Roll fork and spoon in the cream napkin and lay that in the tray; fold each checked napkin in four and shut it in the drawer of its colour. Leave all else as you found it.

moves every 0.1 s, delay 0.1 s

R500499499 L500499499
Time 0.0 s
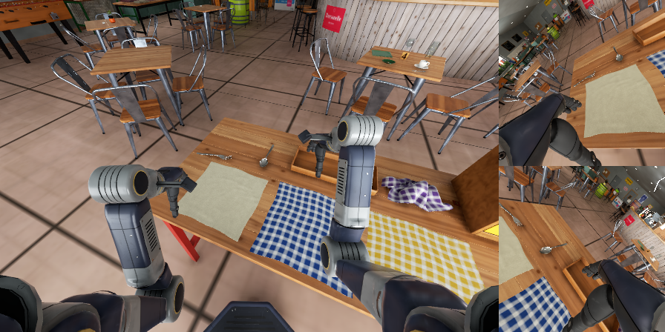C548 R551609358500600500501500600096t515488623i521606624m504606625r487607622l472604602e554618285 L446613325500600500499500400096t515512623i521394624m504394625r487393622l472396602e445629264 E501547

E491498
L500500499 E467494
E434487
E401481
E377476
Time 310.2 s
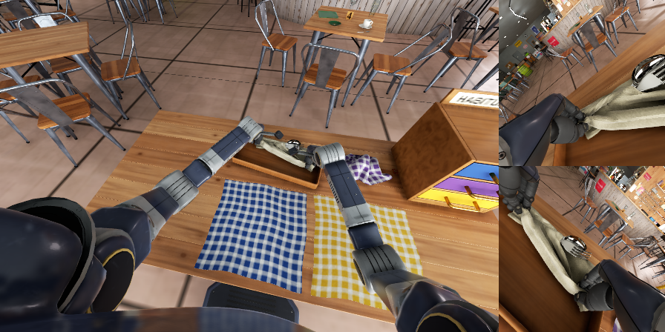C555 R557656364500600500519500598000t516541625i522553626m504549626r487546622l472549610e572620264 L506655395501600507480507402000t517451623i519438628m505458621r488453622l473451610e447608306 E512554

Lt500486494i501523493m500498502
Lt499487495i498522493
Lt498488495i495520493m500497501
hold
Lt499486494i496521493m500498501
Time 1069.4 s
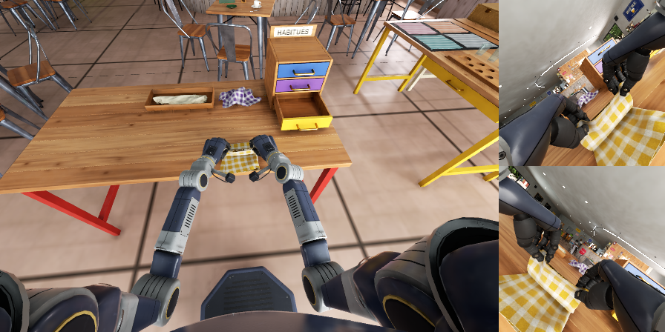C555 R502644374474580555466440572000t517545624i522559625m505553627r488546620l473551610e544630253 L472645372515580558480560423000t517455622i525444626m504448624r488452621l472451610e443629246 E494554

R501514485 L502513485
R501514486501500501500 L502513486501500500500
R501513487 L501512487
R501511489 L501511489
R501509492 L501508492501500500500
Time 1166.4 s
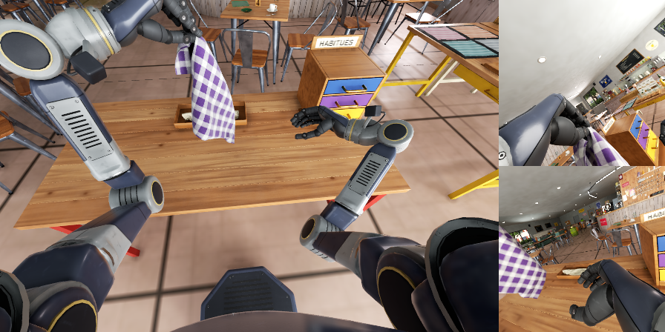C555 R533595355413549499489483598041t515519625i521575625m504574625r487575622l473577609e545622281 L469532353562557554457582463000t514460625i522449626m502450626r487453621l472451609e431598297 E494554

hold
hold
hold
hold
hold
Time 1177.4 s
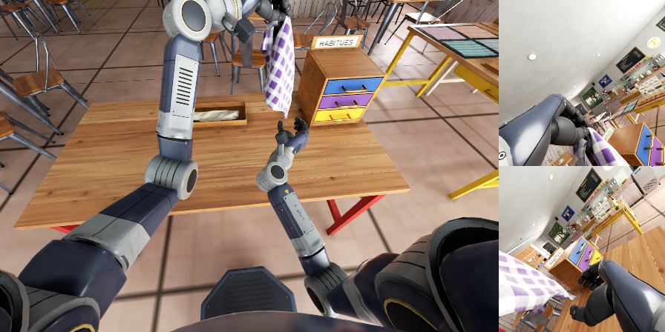C555 R530604373483510598599500517042t514518625i521575625m504575625r487576622l472578609e544629255 L516532383562557554457582463000t514460625i522449626m502450626r487453621l472451609e453586305 E494554

R498499511
R498500510
R498499508
R499499506
R500499503
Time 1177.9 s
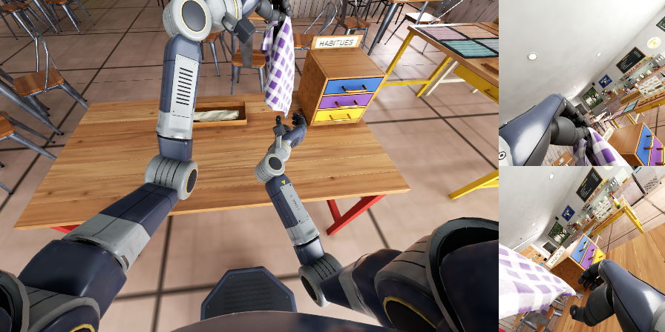C555 R529604379483510598599500517042t514518625i521575625m504575625r487576622l472578609e542629260 L516532383562557554457582463000t514460625i522449626m502450626r487453621l472451609e453586305 E494554

hold
hold
hold
R499498500t501502500i500499500m500499500r500498500l500498500
R499496502r500497500l500497500
R499496503t501507499i500497500m500498500
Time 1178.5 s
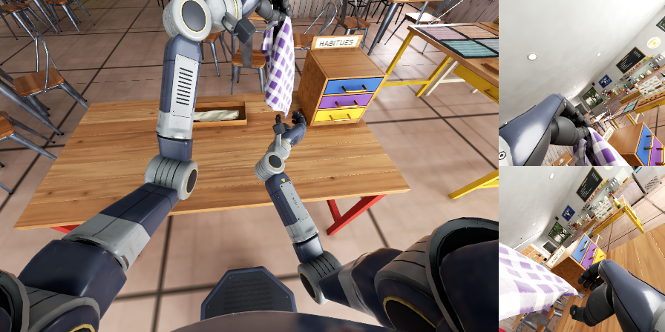C555 R529604380483510598598500517041t515519625i521575625m504575625r487575622l472577609e541629261 L516532383562557554457582463000t514460625i522449626m502450626r487453621l472451609e453586305 E494554

R500497502t500502500i500498500m500498500
Rt500506499i500497499
Rt500499500i500499500
Rt500503500i500496500m500496500r500495500l500495500
Rt500502500i500499500m500499500
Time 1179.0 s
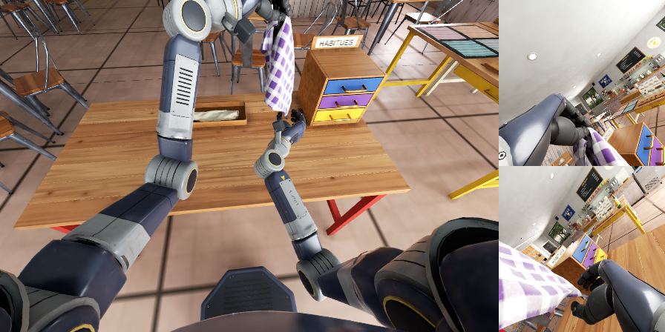C555 R529603381483510598598500517033t515524624i521571625m504572625r487572622l472574609e541628261 L516532383562557554457582463000t514460625i522449626m502450626r487453621l472451609e453586305 E494554

Rt501513497i500494499m500496499
Rt500503500i500498500m500499500
Rt500510498i500494499m500496499
Rt499498501i500501500m500499500
Rt499499501i500498500m500497500r500495500l500496500
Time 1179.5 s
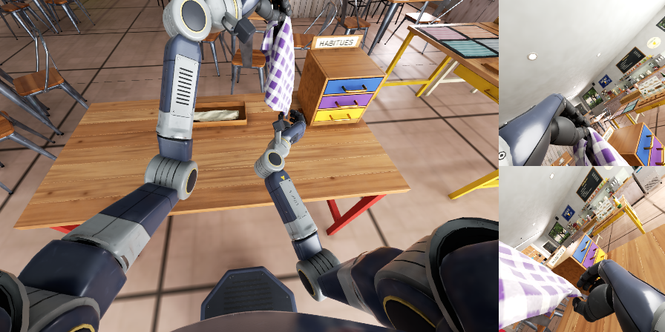C555 R529603381483510598598500517018t516534623i521565624m504567625r487568622l472571609e541628261 L516532383562557554457582463000t514460625i522449626m502450626r487453621l472451609e453586305 E494554

Ri500498501m500496501l500495500
Ri500498501
Rt500502500i500501500m499500500
Rt501510498i500497499m500498499r500496500l500496500
Rt500504500i500495500m500495500l500496500
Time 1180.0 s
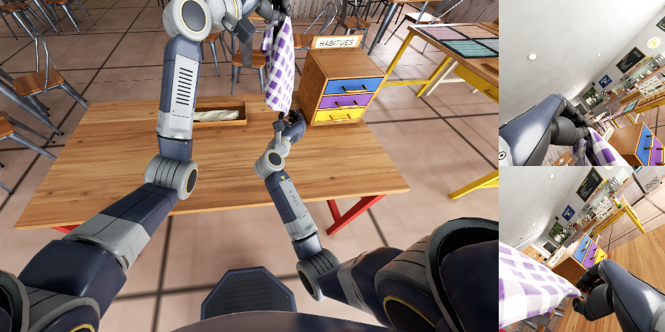C555 R529603381483510598598500517016t515533624i521564625m504565625r487563622l472565609e541628261 L516532383562557554457582463000t514460625i522449626m502450626r487453621l472451609e453586305 E494554

Ri500497500m500495500
Ri500497500m500496500
Rt501507498i500497499m500498499r500496500l500496500
Rt500500501i500498500m500499500r500499500l500499500
Rt500504499i500499500m500499500r500496500l500496500
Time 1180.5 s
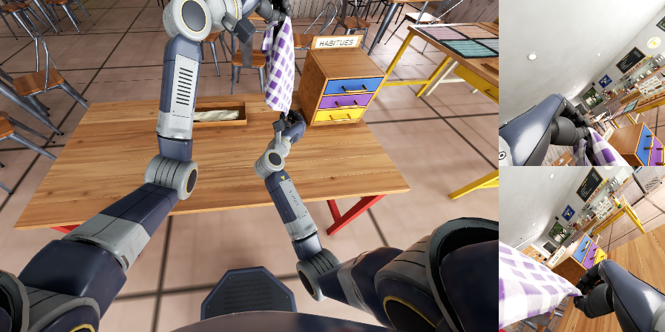C555 R529603381483510598598500517005t516538623i521558625m504559625r487558622l472560609e541628261 L516532383562557554457582463000t514460625i522449626m502450626r487453621l472451609e453586305 E494554

Rt501513495i499494498m500496499r500497500l500497500
Rt503526488i499487495m500492497r500496500l500496500
Rt503524488i499487495m500492497
hold
Ri499487495r500499500l500499500
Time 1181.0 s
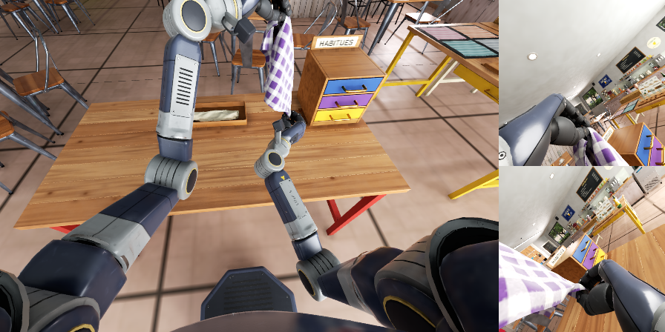C555 R529603381483510598598500517000t516546621i520556624m504554624r487554622l472556609e541628261 L516532383562557554457582463000t514460625i522449626m502450626r487453621l472451609e453586305 E494554

Rm501494498r500499500l500499500
Rt503520490r500498500l500498500
Ri500486494
Rm500494497
hold
hold
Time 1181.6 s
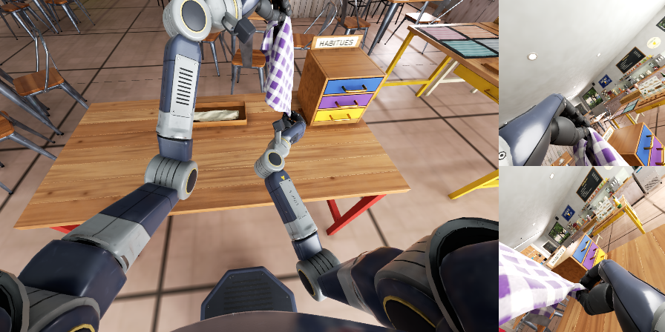C555 R529603381483510598598500517000t515546621i520556624m504554624r487552622l472554609e541628261 L516532383562557554457582463000t514460625i522449626m502450626r487453621l472451609e453586305 E494554

hold
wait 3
R500497499499497498500 L493503497499499500500
R500495499498494497500 L486508495498498501500
R501494498497492496500 L480511494498497501500
R501493497496490496500 L477512493498497501500
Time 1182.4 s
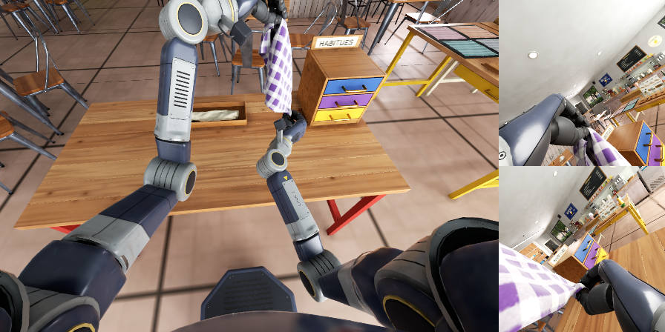C555 R529602381477513597597498523000t515546621i520556624m504554624r487552622l472554609e542629260 L512535382560559554457581460000t514460625i522449626m502450626r487453621l472451609e451589303 E494554

R502493497495489495500 L474513493498497502500
R501492498495489495500 L473514493497497502500
R501492498495488495500 L471516493496496502500
R501491497496487494500 L471517493496496502500
R501491497496487493500 L471517493497496502500
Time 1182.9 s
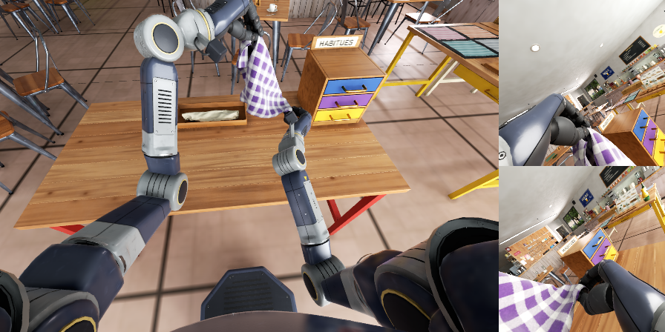C555 R529599380459525588590492544000t515546621i520556624m504554624r487552622l472554609e544629258 L497543378554563555457577453000t514460625i522449626m502450626r487453621l472451609e444597299 E494554

R501490497496488493500 L471517492497496502500
R500489498496488493500 L473518493496496502500
R500489498496488493500 L475518494496496501500
R500489497497489493500 L478518494496496501500
R499489497498490493500 L482517494496496501500
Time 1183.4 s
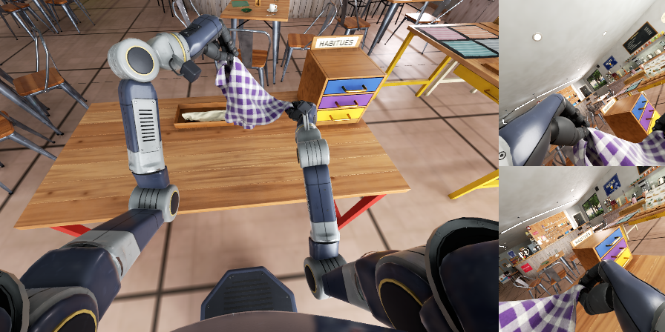C555 R529594379445536575576485563000t515547621i520556624m504554624r487552622l472554609e545629262 L482553375549568555460573445000t514460625i522449626m502450626r487453621l472451609e439604294 E494554

R498488497500491493500 L485518495495496501500
R497486496500491492500 L486519495495496501500
R497485495500491491500 L486519495495496500500
R496483495501491490500 L487521495495496500500
R494482495502491489500 L488522494494495500500
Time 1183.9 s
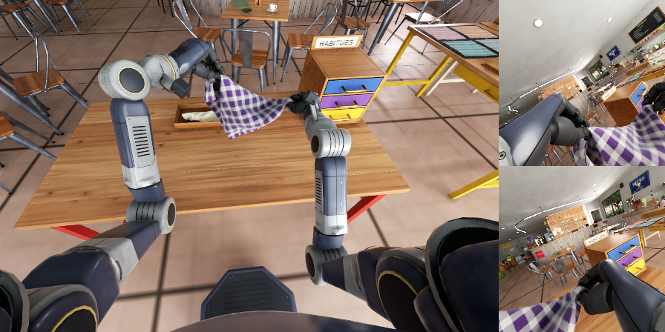C555 R527587377439546565561475575000t516547621i520556624m504554624r487552622l472554609e547627269 L474564373544573552464567435000t514460625i522449626m502450626r487453621l472451609e437610288 E494554

R493481495502491488500 L488521494494495500500
R493480494502491488500 L488521494494495500500
R492479494502492488500 L489521494494495500500
R491478494503492488500 L491520495494496500500
R491477494503492488500 L492519495494496500500
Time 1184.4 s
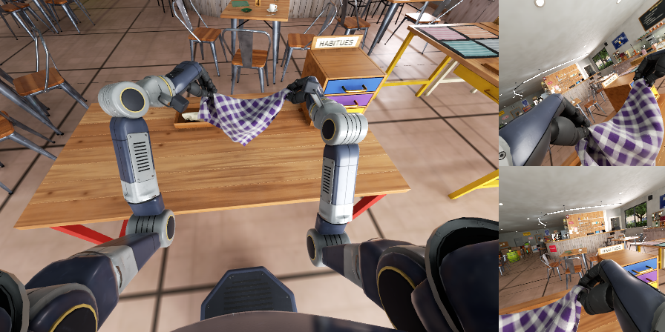C555 R523577374441557557541461582000t516547621i520556624m504554624r487552622l472554609e548623280 L468576370540579547471560425000t514460625i522449626m502450626r487453621l472451609e437615282 E494554

R491478494503493488500 L493518495494496500500
R491478494503493489500 L494517496494497500500
R491479494504494489500 L496514497494498499500
R491479495504495490500 L497512497495498499500
R492479495505495491500 L499511497495499499500
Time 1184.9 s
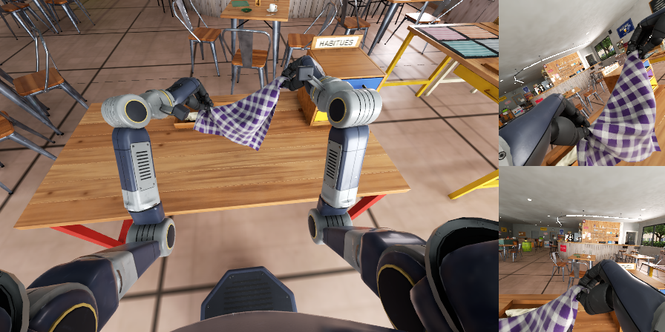C555 R519566371447566554521449583000t516547621i520556624m504554624r487552622l472554609e549617291 L464586368538583540476551418000t514460625i522449626m502450626r487453621l472451609e437617278 E494554

R491479495505495491500 L500510497496499498500
R491479495506495491500 L501508498496499497500
R490478495507494492500 L501507498496499496500
R490478494508494493500 L502507498496499495500
R491478494508494493500 L502507498497498495500
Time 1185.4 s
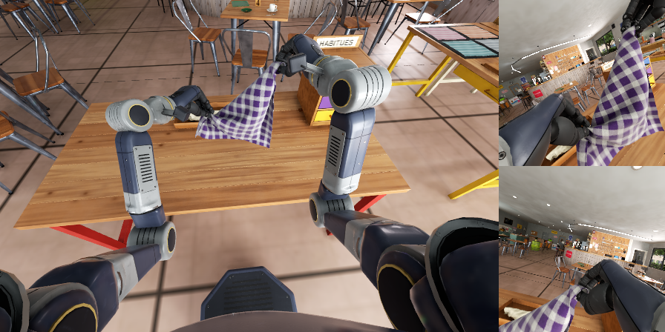C555 R514555369453568556503437578000t516547621i520556624m504554624r487552622l472554609e550610299 L465591367542584534480545413000t514460625i522449626m502450626r487453621l472451609e438619276 E494554

R492479495508494494500 L501506498497498496500
R492482496507495495500 L501505498498499496500
R493486496505496496500 L501504498498499497500
R495489497504497496500 L501503499498499498500
R498494498
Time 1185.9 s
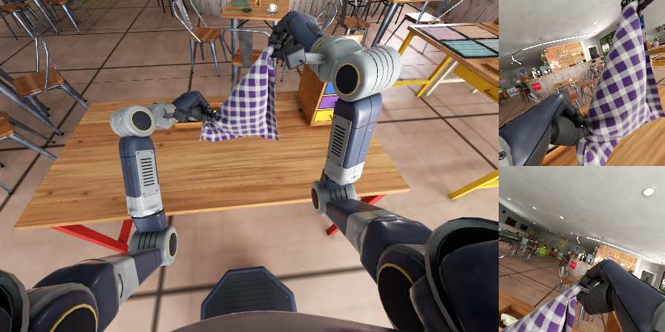C555 R510545367454565560490429569000t516547621i520556624m504554624r487552622l472554609e551605304 L466594367547582532486542411000t514460625i522449626m502450626r487453621l472451609e439620274 E494554

hold
hold
R500499498
hold
hold
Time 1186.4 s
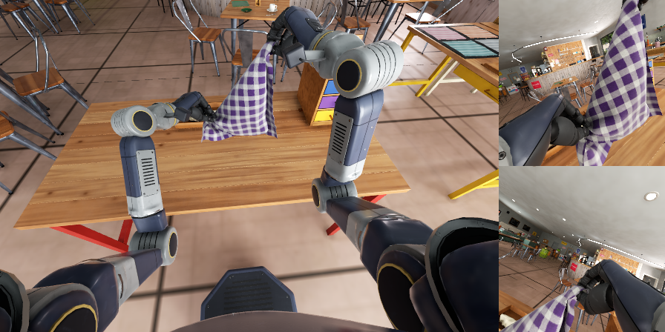C555 R509544367455565561488428569000t516547621i520556624m504554624r487552622l472554609e551605304 L466595367547582531486542410000t514460625i522449626m502450626r487453621l472451609e438620274 E494554

L501499499
hold
hold
hold
hold
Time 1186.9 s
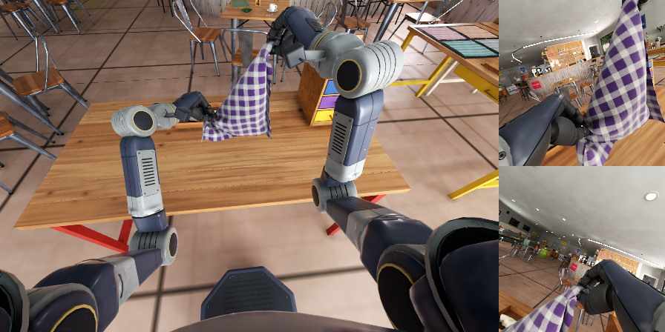C555 R509544367455565561488428569000t516547621i520556624m504554624r487552622l472554609e551605304 L466595367547582531486542410000t514460625i522449626m502450626r487453621l472451609e439620274 E494554

hold
hold
R500497498501499500500 L500501499t504470485i498518492m503509495r500499501l500499500
R499495498 L501501499t503481492i498510496m502505497r500497501l500497500
R499493498502499499500 L502501499t502502498i500494499m501491499r500489500l499486501
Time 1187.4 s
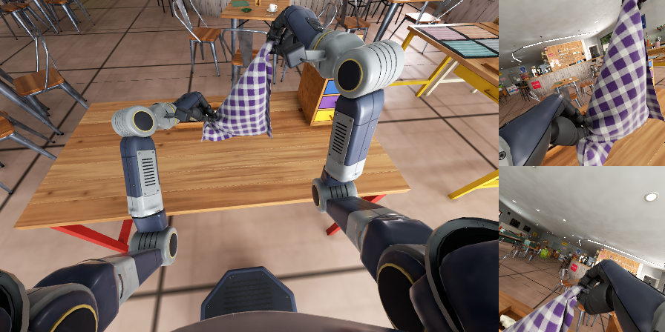C555 R509543367454565561488428568000t516547621i520556624m504554624r487552622l472554609e551604305 L466595367547582531486542410000t514459625i520448626m504449626r487452622l472450609e439620274 E494554

R499493497502498499500 L503501499t501501500i501496500m500497499r500494500l500495500
R499493497502498499500 L502502499t502510500i501489499m501489499r500487500l500492500
R499493497502499499500 L501502499t501519500i500481498m500486499r500488500l501487499
R499494498 L499501498500500498500t500519500i500482499m500482500r500484500l500484500
R500494498501500499500 L497501497499500497500i500488500r500487500
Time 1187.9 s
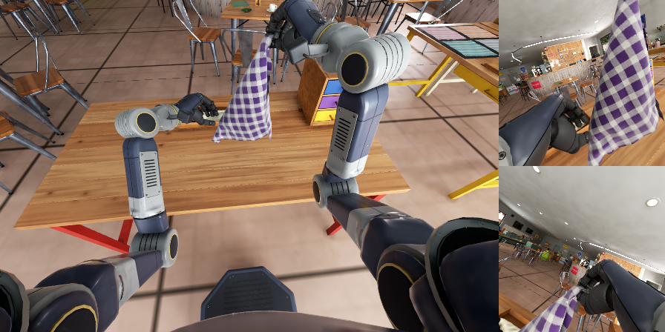C555 R509540366454564562485426565000t516547621i520556624m504554624r487552622l472554609e551602306 L467596367548582531486542410029t515475624i521430624m504432625r487434622l472431609e439620273 E494554

R500495498 L494502495497499495500i500496501l501492500
R500495498502499500500 L492503493496499493500
R499495498 L490503492495499492500
R500495498501500499500 L489502491495498490500
R499495498 L487503490494498489500
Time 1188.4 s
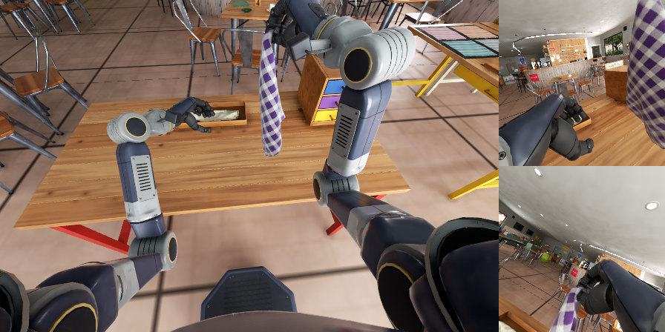C555 R509538366454563563484425564000t516547621i520556624m504554624r487552622l472554609e551601307 L463597364558577526494537407040t515481624i521426625m504426625r487426622l473424609e438622270 E494554

R500495498 L486503489493498488500
R500495498501499500500 L486503489493498487500
R500495498 L485503489493498487500
R500496499501500500500 L486503490493498488500
R499497499 L487503490493499489500
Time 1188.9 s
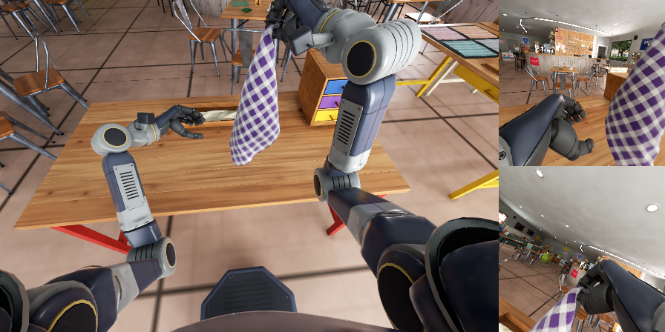C555 R508536366454562563483424563000t516547621i520556624m504554624r487552622l472554609e551599309 L456599358574564520505525403040t515481624i521426625m504426625r487426622l473424609e438624267 E494554

R499497498501500499500 L488503491494499490500
R500497498 L490502492495498491500
R501497498 L492501494496498492500
L494501495497499494500
hold
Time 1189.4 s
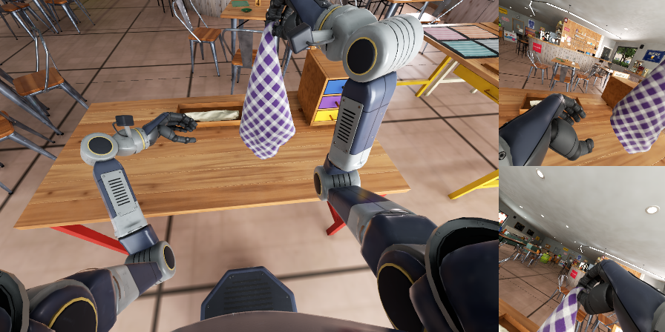C555 R508534366455562564482424562000t516547621i520556624m504554624r487552622l472554609e551598309 L451600354583553517511515402040t515481624i521426625m504426625r487426622l473424609e437625264 E494554

R500499499
hold
hold
hold
hold
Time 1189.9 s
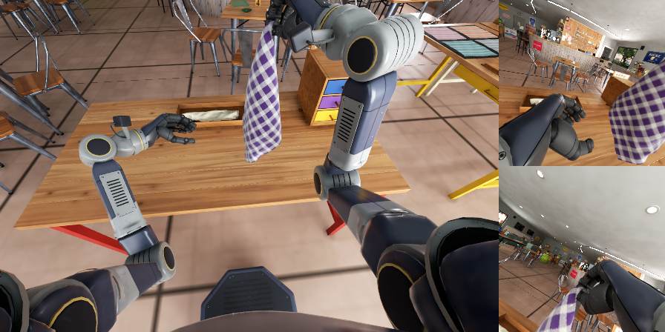C555 R508534366455562564482424562000t516547621i520556624m504554624r487552622l472554609e551598309 L451600354583552517511514402040t515481624i521426625m504426625r487426622l473424609e437625264 E494554

hold
hold
hold
hold
L500499498
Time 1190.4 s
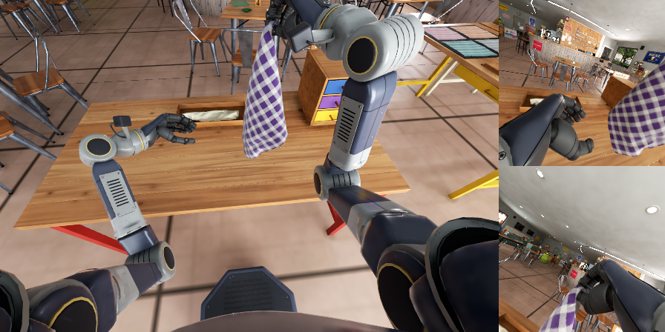C555 R508534366455562564482424562000t516547621i520556624m504554624r487552622l472554609e551598309 L451600354583553517511514402040t515481624i521426625m504426625r487426622l473424609e437625264 E494554

hold
hold
hold
hold
hold
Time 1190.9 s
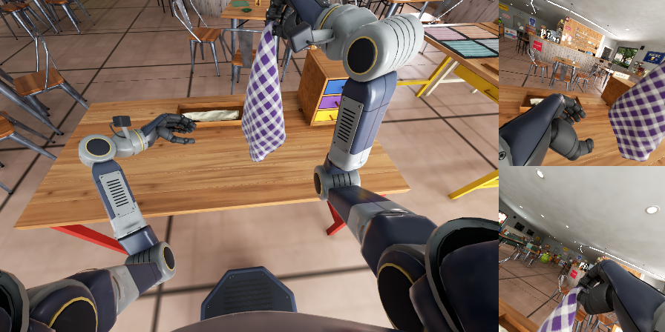C555 R508534366455562564482424562000t516547621i520556624m504554624r487552622l472554609e551598309 L451600354583553517511514402040t515481624i521426625m504426625r487426622l473424609e437625264 E494554

hold
hold
hold
hold
hold
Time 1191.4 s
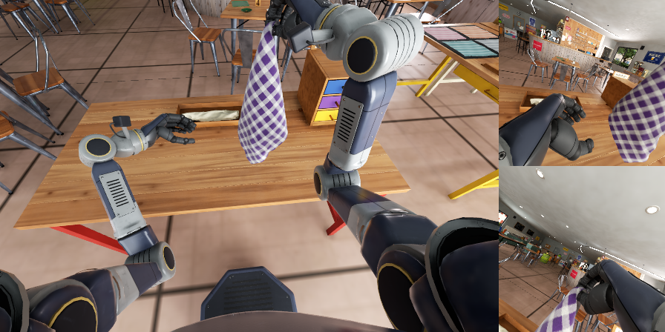C555 R508534366455562564482424562000t516547621i520556624m504554624r487552622l472554609e551598309 L451600354583553517511514402040t515481624i521426625m504426625r487426622l473424609e437625264 E494554

hold
hold
hold
hold
hold
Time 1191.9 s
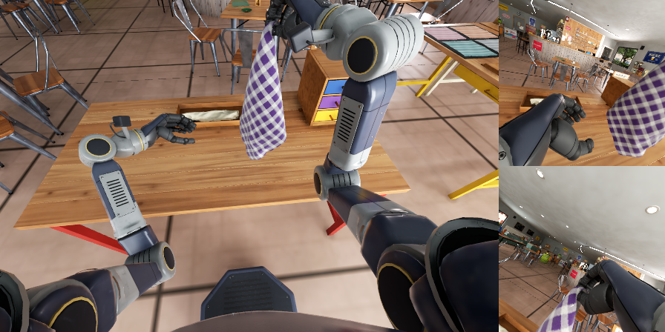C555 R508534366455562564482424562000t516547621i520556624m504554624r487552622l472554609e551598309 L451600354583553517511514402040t515481624i521426625m504426625r487426622l473424609e437625264 E494554

hold
hold
hold
hold
hold
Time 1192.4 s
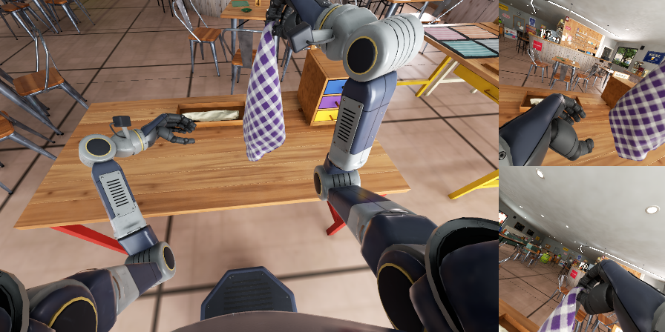C555 R508534366455562564482424562000t516547621i520556624m504554624r487552622l472554609e551598309 L451600354583553517511514402040t515481624i521426625m504426625r487426622l473424609e437625264 E494554

hold
hold
hold
hold
hold
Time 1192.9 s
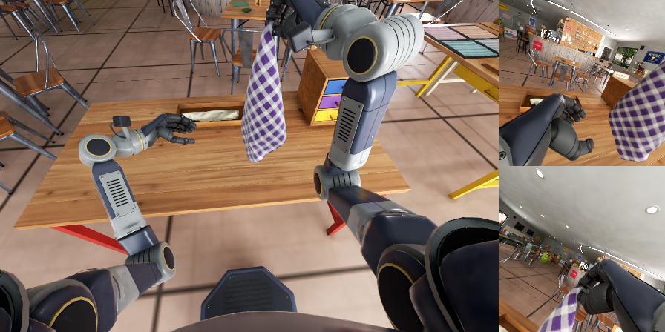C555 R508534366455562564482424562000t516547621i520556624m504554624r487552622l472554609e551598309 L451600354583553517511514402040t515481624i521426625m504426625r487426622l473424609e437625264 E494554

hold
hold
hold
hold
hold
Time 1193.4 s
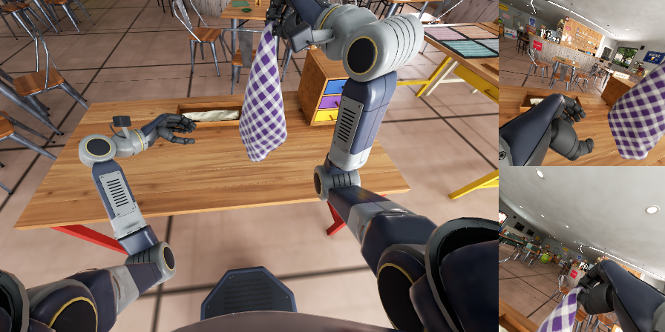C555 R508534366455562564482424562000t516547621i520556624m504554624r487552622l472554609e551598309 L451600354583553517511514402040t515481624i521426625m504426625r487426622l473424609e437625264 E494554

hold
hold
hold
hold
hold
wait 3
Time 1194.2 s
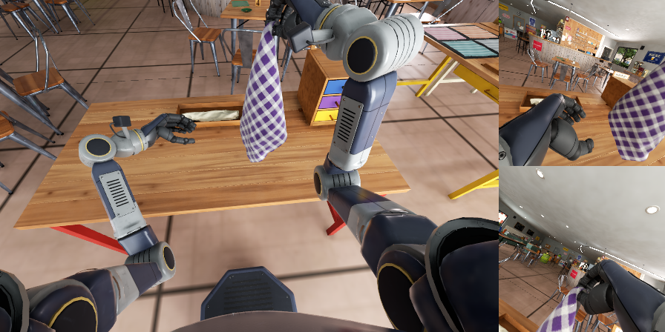C555 R508534366455562564482424562000t516547621i520556624m504554624r487552622l472554609e551598309 L451600354583553517511514402040t515481624i521426625m504426625r487426622l473424609e437625264 E494554

hold
hold
hold
hold
hold
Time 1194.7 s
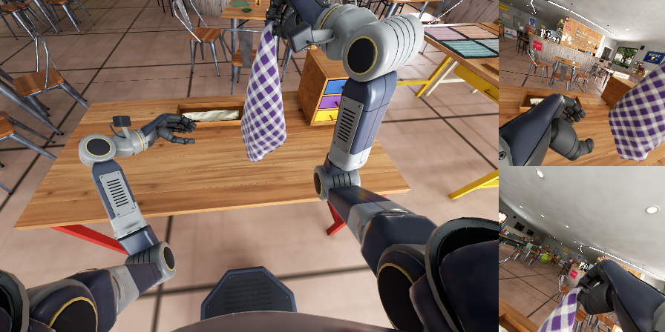C555 R508534366455562564482424562000t516547621i520556624m504554624r487552622l472554609e551598309 L451600354583553517511514402040t515481624i521426625m504426625r487426622l473424609e437625264 E494554

hold
hold
hold
hold
R501499498500498500500
R501499498501496500500
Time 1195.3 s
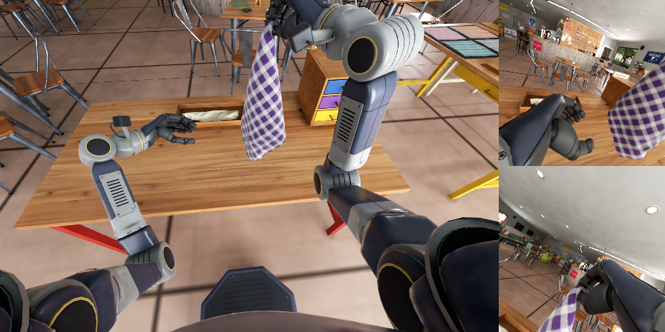C555 R508534366455562564482424562000t516547621i520556624m504554624r487552622l472554609e551598309 L451600354583553517511514402040t515481624i521426625m504426625r487426622l473424609e437625264 E494554

R501499498501495499500
R501500498500495499500
R501499498500494500500
R501499498500493500500
R501499498500492499500
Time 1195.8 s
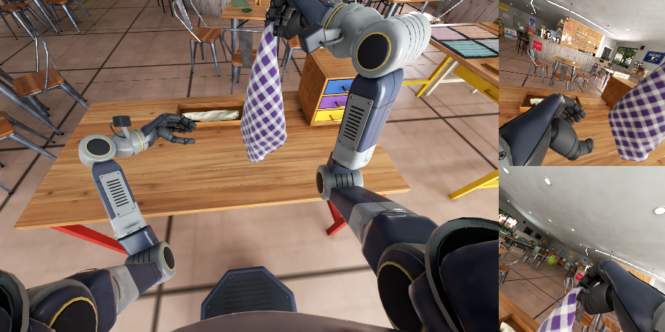C555 R508534365449562559475423559000t516547621i520556624m504554624r487552622l472554609e553598309 L451600354583553517511514402040t515481624i521426625m504426625r487426622l473424609e437625264 E494554

R501499498501491499500
R501499497501490499500
R502499497500489498500
R502499498500487498500
R501500498501486498500
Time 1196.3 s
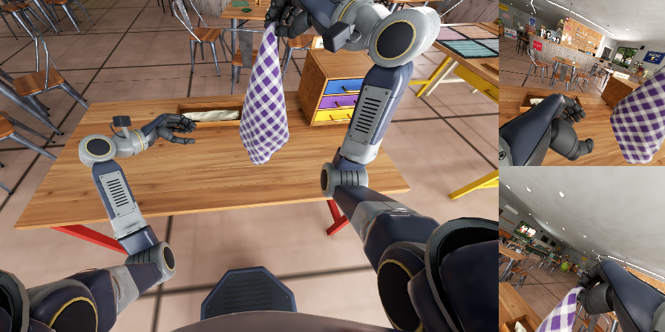C555 R509534364441564549463424553000t516547621i520556624m504554624r487552622l472554609e556596310 L451600354583553517511514402040t515481624i521426625m504426625r487426622l473424609e437625264 E494554

R501500497501485497500
R501499497501484497500
R501499497501484497500
R501499497501484497500
R501499497500483497500
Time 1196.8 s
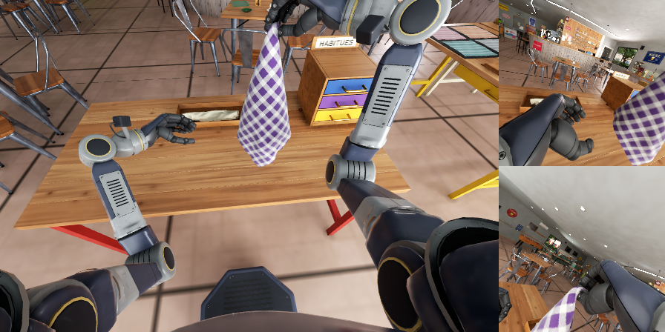C555 R509534363432566532445426538000t516547621i520556624m504554624r487552622l472554609e559591313 L451600354583553517511514402040t515481624i521426625m504426625r487426622l473424609e437625264 E494554

R501498497500483497500
R501498498501484497500
R500499498501484497500
R500499497501484497500
R500499496501484497500
